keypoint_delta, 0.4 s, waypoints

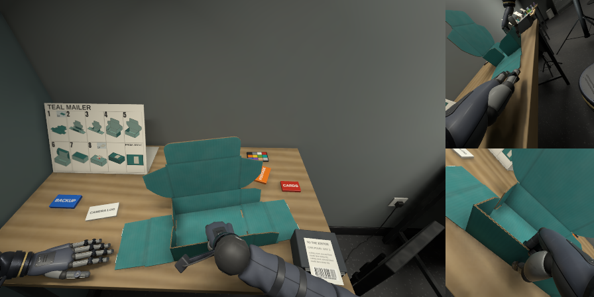R -25 626 277, -1 100 0, -26 -1 97, 0, tips 15 40 124, 21 51 126, 2 50 124, -13 49 122, -28 49 109. L -433 693 233, 26 96 9, -90 27 -33, 30, tips 56 -104 74, 27 -143 96, 4 -153 102, -18 -145 98, -40 -123 85. Base. Camera 1523, 0 64 77, 100 0 0

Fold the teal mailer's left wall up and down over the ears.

R511483498478499503479497503t506540475i498474486m503490494r502493496l500500500 L500500500496500499505498502t500500500i500500500m500501500r500500500l500501500 B500500500
